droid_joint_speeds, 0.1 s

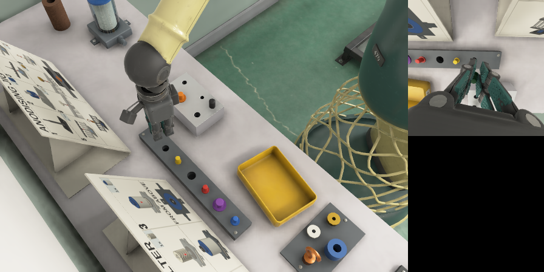R joints 134 -7 32 83 -22 -56 23, 786 122 110, 1 0 -100, 30 -95 0, 11. Torso joints 479. Camera 744 599 868, -6 -50 -86, -99 15 -1

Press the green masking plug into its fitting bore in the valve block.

[0.32, 0.18, -0.03, 0.60, 0.00, 0.24, 0.04, 1.00, 0.000]
